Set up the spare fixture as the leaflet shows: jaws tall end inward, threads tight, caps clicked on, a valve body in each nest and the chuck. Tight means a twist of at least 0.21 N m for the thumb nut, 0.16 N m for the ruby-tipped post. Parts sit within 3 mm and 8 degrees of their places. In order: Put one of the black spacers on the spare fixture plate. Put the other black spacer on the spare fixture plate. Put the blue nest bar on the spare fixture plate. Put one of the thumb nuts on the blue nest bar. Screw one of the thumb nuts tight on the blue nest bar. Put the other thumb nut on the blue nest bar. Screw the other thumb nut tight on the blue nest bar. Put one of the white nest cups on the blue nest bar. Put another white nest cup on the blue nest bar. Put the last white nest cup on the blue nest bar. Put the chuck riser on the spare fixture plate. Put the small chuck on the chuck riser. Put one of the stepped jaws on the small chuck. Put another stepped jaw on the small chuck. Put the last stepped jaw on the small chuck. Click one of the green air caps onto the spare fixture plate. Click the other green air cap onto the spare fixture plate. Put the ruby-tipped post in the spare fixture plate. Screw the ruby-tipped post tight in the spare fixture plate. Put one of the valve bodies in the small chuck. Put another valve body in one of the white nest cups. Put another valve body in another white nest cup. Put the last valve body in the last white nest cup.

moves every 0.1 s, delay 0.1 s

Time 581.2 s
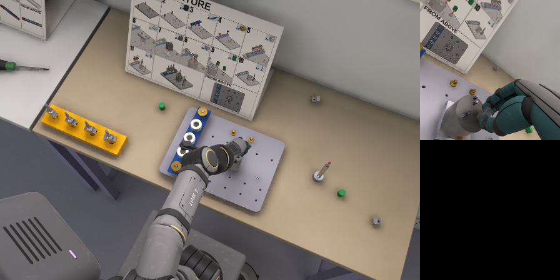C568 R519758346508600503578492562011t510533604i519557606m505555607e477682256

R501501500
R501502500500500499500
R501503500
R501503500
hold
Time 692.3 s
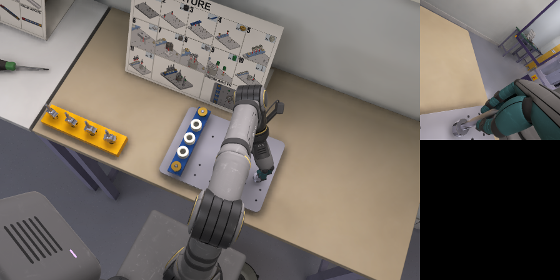C568 R536755336500600500528500404009t512528605i517551607m504547605e505683289

Rt500490499i500511499m500513500
Rt500490499m500512500
hold
Rt500497500
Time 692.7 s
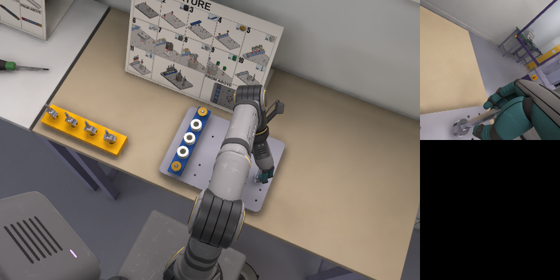C568 R536755336500600500528500404029t513519604i517561606m503560605e505683289

hold
R500500500500498500500
R500499500500491500500
R500499500501480500500
R500498500501465500500
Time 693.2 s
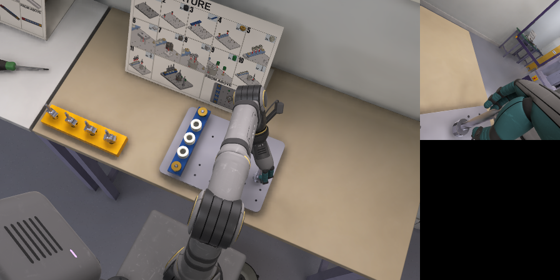C568 R536755336500600500530500405032t513517604i517562606m503562605e505682289

R501499500500453500500
R501499500500445500500
R501500500500442500500
R500499500500441500500
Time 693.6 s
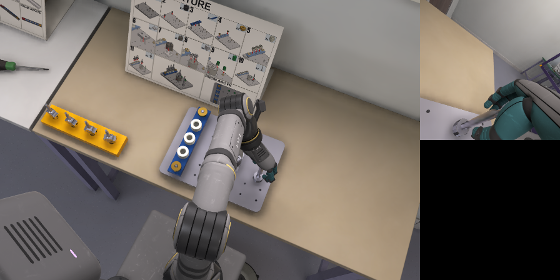C568 R536755336500600500569500427032t513517604i517562606m503562605e498680282

R500499499500441499500
R500499499500441499500
R501499499500442499500
R501499500500442500500
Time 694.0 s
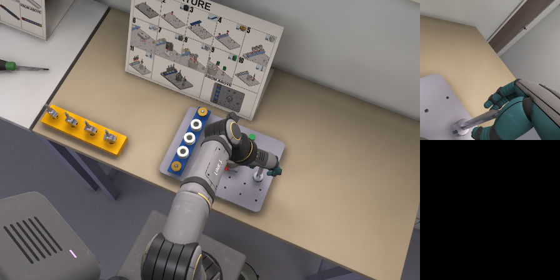C568 R535755336500600500600500493032t513517604i517562606m503562605e483680264

R501499501500442500500
R501500501500441500500
R501500501501441500500
R502500500501441500500
